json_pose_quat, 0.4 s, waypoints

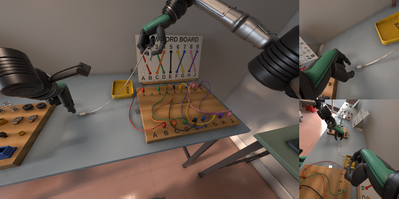R 596 -103 1024, -30 7 -95, 23 97 -1, 2, tips 18 34 106, 18 57 108, 6 45 63, -10 43 56, -22 42 51. L 514 203 874, 1 0 -100, -91 -41 -1, 12, tips 15 -28 124, 15 -66 126, 7 -43 74, -10 -40 66, -22 -39 59. Base. Camera 214 -18 1166, 71 -18 -68, -19 -98 6
{"right": {"position": [0.596, -0.103, 1.024], "rotation": [0.155, -0.116, -0.981, -0.015], "gripper": 0.002, "thumb": [0.018, 0.034, 0.106], "index": [0.018, 0.057, 0.108], "middle": [0.006, 0.045, 0.063], "ring": [-0.010, 0.043, 0.056], "little": [-0.022, 0.042, 0.051]}, "left": {"position": [0.514, 0.203, 0.874], "rotation": [0.003, -0.839, 0.545, -0.005], "gripper": 0.012, "thumb": [0.015, -0.028, 0.124], "index": [0.015, -0.066, 0.126], "middle": [0.007, -0.043, 0.074], "ring": [-0.010, -0.040, 0.066], "little": [-0.022, -0.039, 0.059]}, "base": [0.000, 0.000, 0.000]}

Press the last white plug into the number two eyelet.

{"right": {"gripper": 0.000, "thumb": [0.018, 0.042, 0.102], "index": [0.021, 0.046, 0.102], "little": [-0.021, 0.041, 0.052]}, "left": {"little": [-0.021, -0.039, 0.059]}}
